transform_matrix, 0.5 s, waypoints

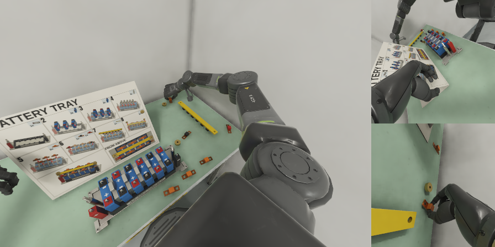R 646 -448 20, 45 -23 -86, 45 89 0, 5, tips 15 32 124, 16 59 125, 6 44 71, -10 40 62, -21 39 56. L 459 237 155, 0 0 -100, 26 97 0, 23, tips 15 -28 124, 24 -66 125, 6 -65 125, -10 -40 66, -21 -39 59. Base. Head -42 45. Camera 86 -55 531, 48 -47 -74, -67 -74 4
right matrix: -0.769 0.454 0.450 0.646 0.393 0.891 -0.227 -0.448 -0.504 0.002 -0.864 0.020; gripper: 0.005; thumb: 0.015 0.032 0.124; index: 0.016 0.059 0.125; middle: 0.006 0.044 0.071; ring: -0.010 0.040 0.062; little: -0.021 0.039 0.056
left matrix: -0.965 0.261 -0.005 0.459 0.261 0.965 0.001 0.237 0.005 0.000 -1.000 0.155; gripper: 0.023; thumb: 0.015 -0.028 0.124; index: 0.024 -0.066 0.125; middle: 0.006 -0.065 0.125; ring: -0.010 -0.040 0.066; little: -0.021 -0.039 0.059
base: 0.000 0.000 0.000
head: -0.732 0.787

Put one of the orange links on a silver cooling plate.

right matrix: -0.773 0.455 0.443 0.639 0.395 0.891 -0.226 -0.438 -0.497 0.001 -0.868 0.102; gripper: 0.000; thumb: 0.016 0.048 0.118; index: 0.019 0.043 0.119; middle: 0.006 0.044 0.065; ring: -0.010 0.041 0.057; little: -0.021 0.040 0.052
left matrix: -0.965 0.261 -0.003 0.459 0.261 0.965 -0.003 0.237 0.002 -0.003 -1.000 0.155; gripper: 0.022
head: -0.729 0.787
